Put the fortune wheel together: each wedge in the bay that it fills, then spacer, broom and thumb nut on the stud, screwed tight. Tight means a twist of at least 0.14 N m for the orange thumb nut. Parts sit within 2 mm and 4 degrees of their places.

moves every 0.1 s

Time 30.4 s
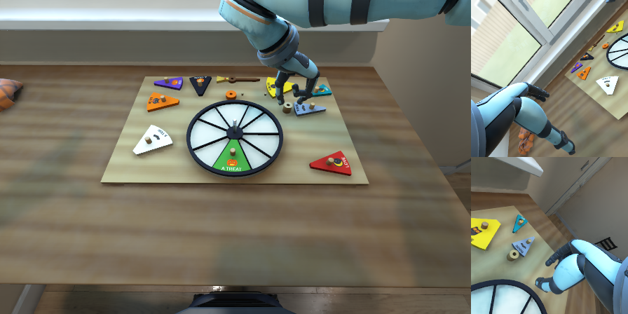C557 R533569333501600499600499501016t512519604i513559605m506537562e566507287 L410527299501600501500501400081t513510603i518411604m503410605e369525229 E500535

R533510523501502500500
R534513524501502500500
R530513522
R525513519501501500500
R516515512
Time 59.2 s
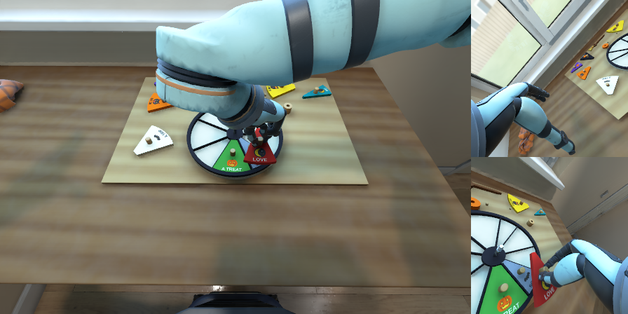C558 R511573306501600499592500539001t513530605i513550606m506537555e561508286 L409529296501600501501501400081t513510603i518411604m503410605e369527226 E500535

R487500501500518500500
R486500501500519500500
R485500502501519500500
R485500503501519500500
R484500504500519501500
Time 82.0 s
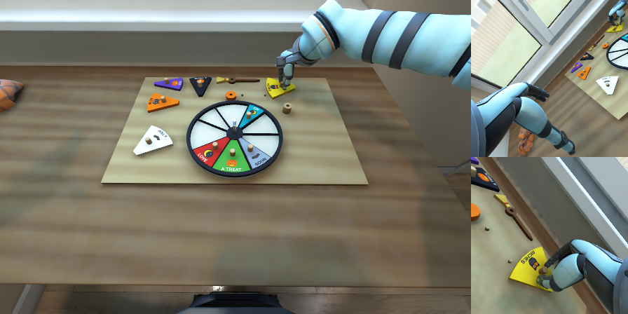C557 R535586370500600501485499599008t513524604i513554605m505537563e586528289 L410527299501600501500501400081t513510603i518411604m503410605e369525229 E500535

Rt500504500i500496500
Rt500504500i500496500
Rt499504500i500495500
Rt499502500i500497500
Rt500503499i500497499m500500499
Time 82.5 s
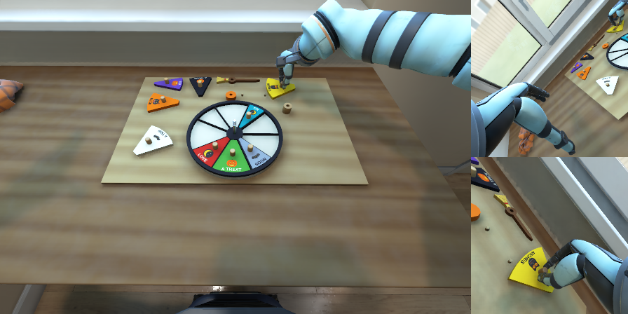C557 R535586370500600501485499599003t513528605i513549606m505536563e586528289 L410527299501600501500501400081t513510603i518411604m503410605e369525229 E500535

Rt501507497i501493497m500500497
Rt501508497
Rt501509497i501492497m500500497
Rt501508498m500500497
Rt501507498i501493498
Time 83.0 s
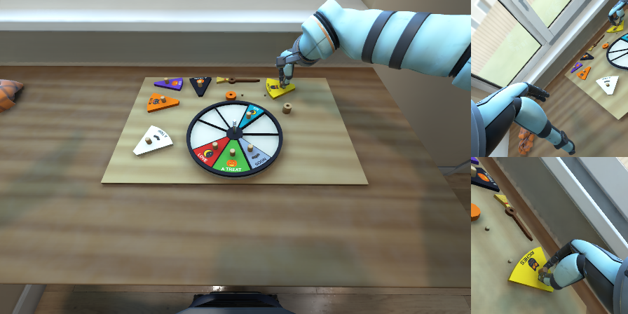C557 R535586370500600501485499599001t513529604i513548605m505537559e586528289 L410527299501600501500501400081t513510603i518411604m503410605e369525229 E500535

Rt501504499i501496499m500500497
R501498499t500504499
R501495499
R500492498
R501488498
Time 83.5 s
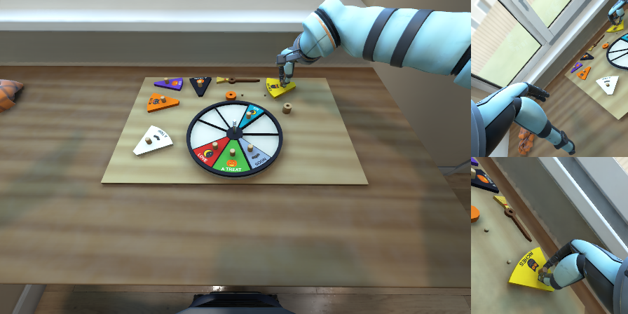C557 R535585370500600501485499599002t513528604i514549605m505537556e586527289 L410527299501600501500501400081t513510603i518411604m503410605e369525229 E500535

R501484498500501500500
R496481497
R489481494
R482482491
R476485489500501500500
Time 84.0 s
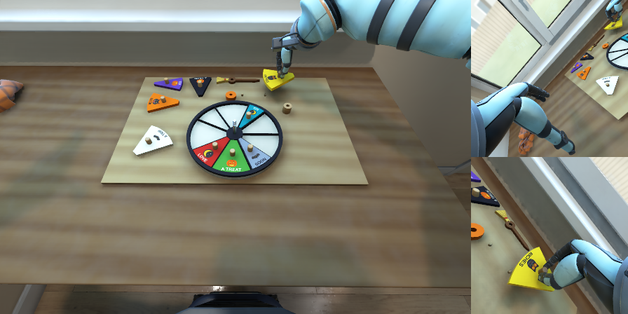C557 R531576368500600501486499599002t513528604i514549605m505537556e584522288 L410527299501600501500501400081t513510603i518411604m503410605e369525229 E500535

R473488486
R473492483499501500500
R473494482500502500500
R473495482500502500500
R475496481
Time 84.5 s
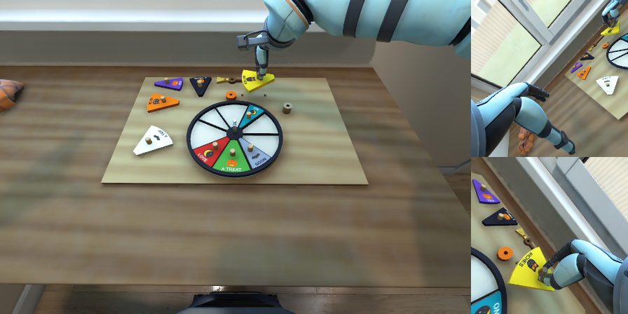C557 R515572360501600501489499599002t513528604i514549605m505537556e576517289 L410527299501600501500501400081t513510603i518411604m503410605e369525229 E500535

R475497480500501500500t502504499i500496499m500500501
R477497479500502500500
R478497478
R479498476499501501500
R480499475499501501500
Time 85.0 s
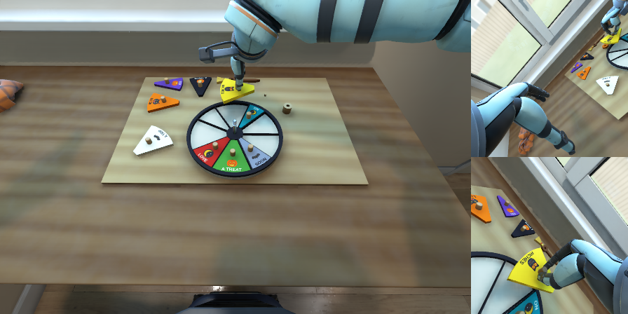C557 R502572349501600501491499600002t514528604i513549605m505537557e570514289 L410527299501600501500501400081t513510603i518411604m503410605e369525229 E500535

R481499475500502500500
R481500475
R483501475500501500500
R484502476
R487502477500501500500
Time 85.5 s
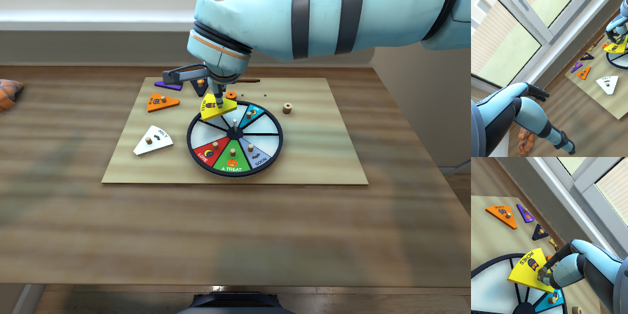C558 R490575334501600501492499600002t514528604i513549605m505537557e563512288 L409529296501600501501501400081t513510603i518411604m503410605e369527226 E500535

R490502477
R492505480
R494508485499501500500t500504499
R496508489
R497507492
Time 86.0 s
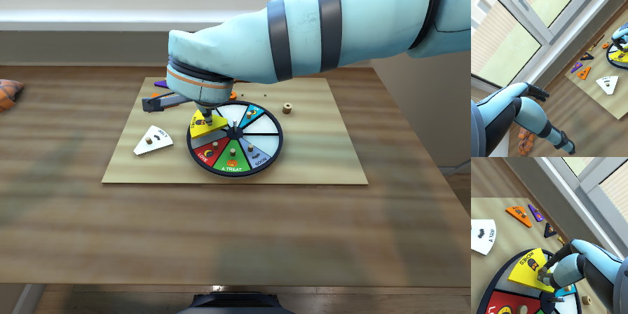C558 R485579325501600500494500600002t514528604i513549605m505537557e558512288 L409529296501600501501501400081t513510603i518411604m503410605e369527226 E500535

R498505493
R499504495
R501503497
R502502497
R501501498
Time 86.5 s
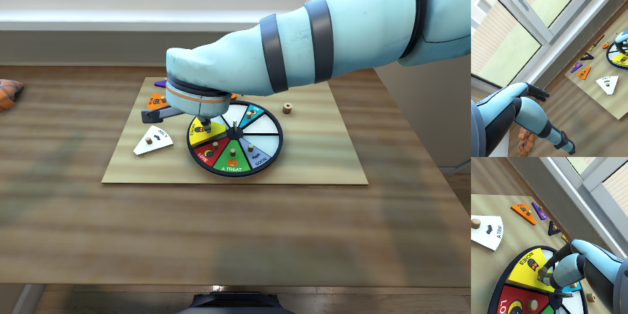C558 R485582323501600500494500600002t514528604i513549605m505537557e558513288 L409529296501600501501501400081t513510603i518411604m503410605e369527226 E500535

R501500499
hold
R501499500
hold
hold
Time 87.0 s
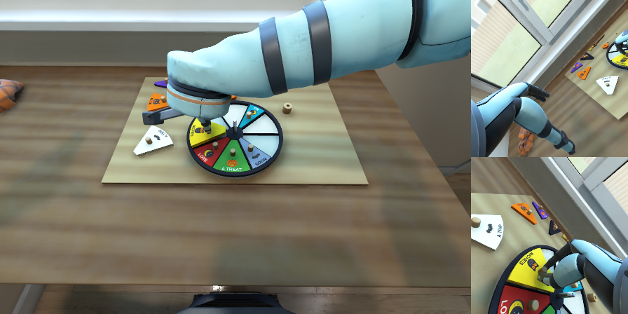C558 R485583323501600500494500600002t514528604i513549605m505537557e557513288 L409529296501600501501501400081t513510603i518411604m503410605e369527226 E500535

Rt499504499
hold
hold
R501498499501499500500
R501498499501498500500
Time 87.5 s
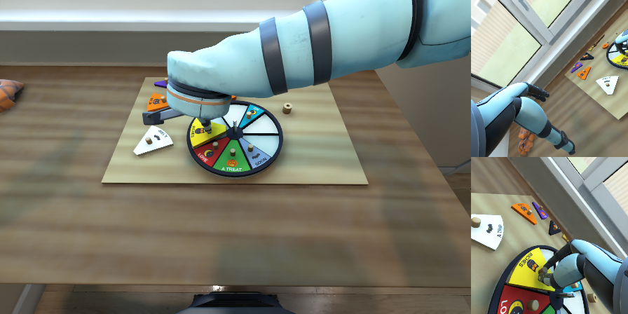C558 R485583323501600501493499600002t513528604i513549605m505537557e558513288 L409529296501600501501501400081t513510603i518411604m503410605e369527226 E500535

hold
R501499499
R501500499
R502501499
R502502498
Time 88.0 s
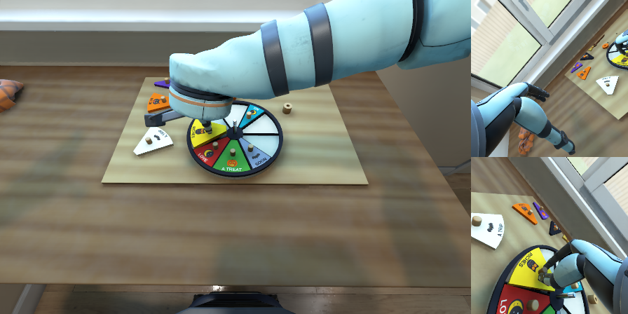C558 R485583323501600501492499600002t513528604i513549605m505537557e558514289 L409529296501600501501501400081t513510603i518411604m503410605e369527226 E500535

R501502498
R501501499
R501501500
R501501499
R501499499t501505499i501495498
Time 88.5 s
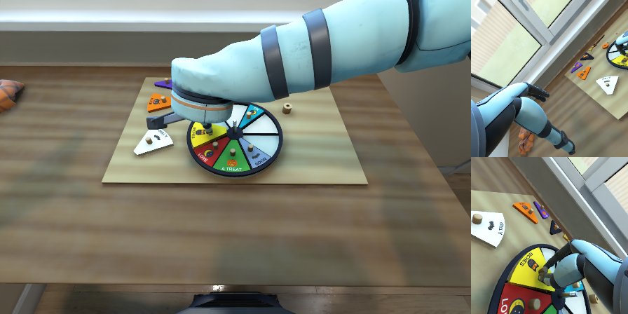C557 R484583324501600501492499600002t512529604i513549605m505537557e557513290 L408528297501600501501501400081t513510603i518411604m503410605e368526227 E500535

Ri501494498m500500499
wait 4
Rt501506498i501494498
R501498499t501507498i501493498m500500499
R501497499500502500500t501508498i501492498m500501498
R500497499500503500500t501505499i501495498
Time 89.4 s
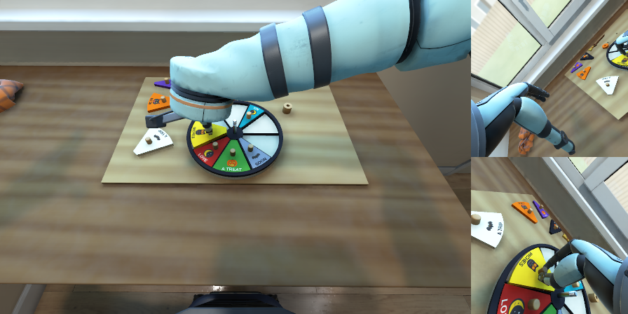C557 R486582325501600501496499600002t513529604i513548605m505537555e558512290 L410527299501600501500501400081t513510603i518411604m503410605e369525229 E500535

R499498499500503501500t501504500i501496499
R500498500500503501500t501504499m500499501
R501498500500502500500m500499502
hold
R500499499500501500500
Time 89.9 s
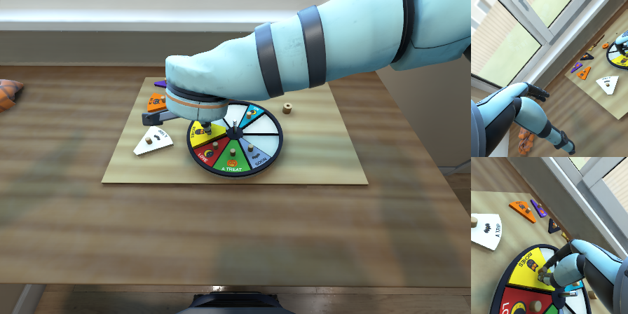C558 R485584323501600500498500600002t513528604i514549606m505537556e556514289 L409529296501600501501501400081t513510603i518411604m503410605e369527226 E500535

R500500499
R501500499
R501500499
R500501499
hold
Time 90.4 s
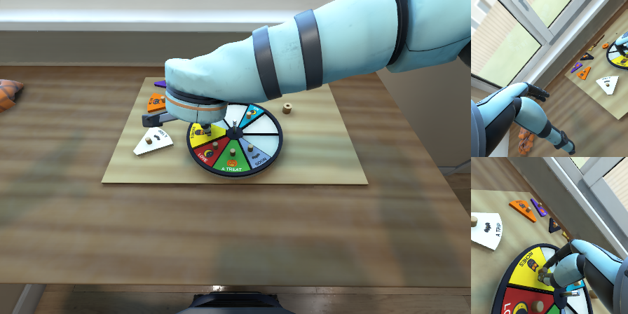C557 R486583325501600500500500600002t513528604i514549606m505537557e557512290 L410527299501600501500501400081t513510603i518411604m503410605e369525230 E500535

R501500499
R501500499i500495498
R500501499t502505499i500496499
R500501499
hold
R501500499i501496498
